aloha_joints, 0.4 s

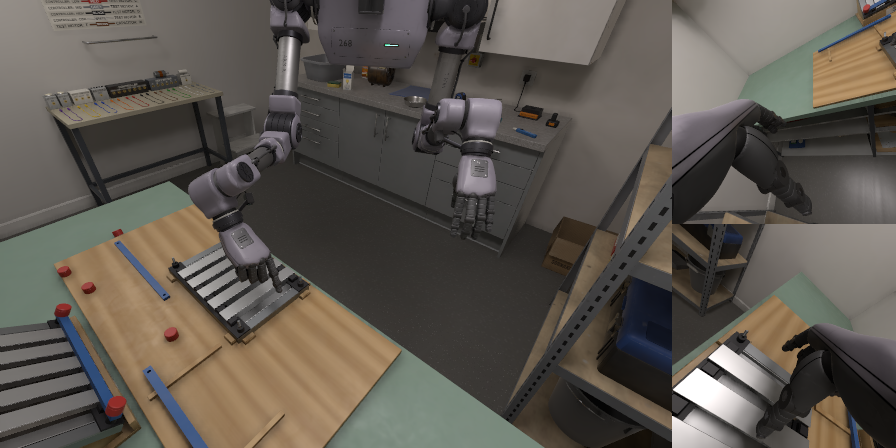R joints 25 -2 74 31 -78 -63, 573 -166 86, 5 -1 -100, 48 88 2, 71, tips 15 -11 123, 26 105 125, 5 44 76, -11 40 65, -27 37 59. L joints -5 -4 131 -3 -89 -2, 410 260 214, 0 0 -100, -100 0 0, 96, tips 15 12 123, 26 -105 124, 5 -106 125, -16 -106 122, -40 -102 103. Torso joints 655. Base. Camera 1054 103 634, -79 -15 -60, -20 98 2
[-0.085, -0.063, 2.290, -0.047, -1.558, -0.042, 1.00, 0.015, 0.012, 0.123, 0.026, -0.105, 0.124, 0.005, -0.106, 0.125, -0.016, -0.106, 0.122, -0.040, -0.102, 0.103, 0.429, -0.026, 1.291, 0.537, -1.353, -1.096, 0.74, 0.015, -0.011, 0.123, 0.026, 0.105, 0.125, 0.005, 0.044, 0.076, -0.011, 0.040, 0.065, -0.027, 0.037, 0.059, 0.655, 0.000, 0.000, 0.000]

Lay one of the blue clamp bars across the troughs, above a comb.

[-0.086, -0.064, 2.290, -0.048, -1.558, -0.042, 1.00, 0.015, 0.012, 0.123, 0.026, -0.105, 0.124, 0.005, -0.106, 0.125, -0.016, -0.106, 0.122, -0.040, -0.102, 0.103, 0.390, 0.006, 1.345, 0.532, -1.319, -1.008, 0.61, 0.015, -0.003, 0.124, 0.025, 0.093, 0.125, 0.005, 0.044, 0.075, -0.012, 0.040, 0.065, -0.027, 0.038, 0.059, 0.655, 0.000, 0.000, 0.000]
